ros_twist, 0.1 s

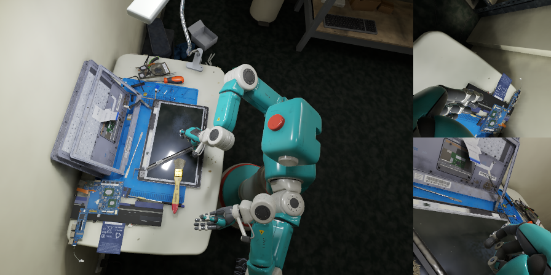R 409 -14 87, 23 21 -95, 72 -70 1, 24, tips 10 8 73, 10 55 73, 4 29 49, -7 27 43, -14 26 39. L 348 235 203, 99 10 10, -7 -27 96, 63, tips 10 8 81, 14 -69 82, 3 -70 83, -8 -70 80, -19 -69 68. Camera 409 274 862, -8 -38 -92, -99 -10 12

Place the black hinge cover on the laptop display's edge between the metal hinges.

right_twist: {linear: {x: 0.017, y: -0.007, z: -0.088}, angular: {x: -0.25, y: 0.36, z: -0.52}}
right_gripper: {position: 0.016}
right_thumb: {thumb_x: -0.001, thumb_y: 0.030, thumb_z: -0.005}
right_index: {index_x: 0.001, index_y: -0.018, index_z: -0.006}
right_middle: {middle_x: 0.000, middle_y: 0.000, middle_z: 0.000}
right_ring: {ring_x: 0.000, ring_y: 0.000, ring_z: 0.000}
right_little: {little_x: 0.000, little_y: 0.000, little_z: 0.000}
left_twist: {linear: {x: 0.000, y: 0.000, z: 0.000}, angular: {x: 0.00, y: 0.00, z: 0.00}}
left_gripper: {position: 0.063}
left_thumb: {thumb_x: 0.000, thumb_y: 0.000, thumb_z: 0.000}
left_index: {index_x: 0.000, index_y: 0.000, index_z: 0.000}
left_middle: {middle_x: 0.000, middle_y: 0.000, middle_z: 0.000}
left_ring: {ring_x: 0.000, ring_y: 0.000, ring_z: 0.000}
left_little: {little_x: 0.000, little_y: 0.000, little_z: 0.000}
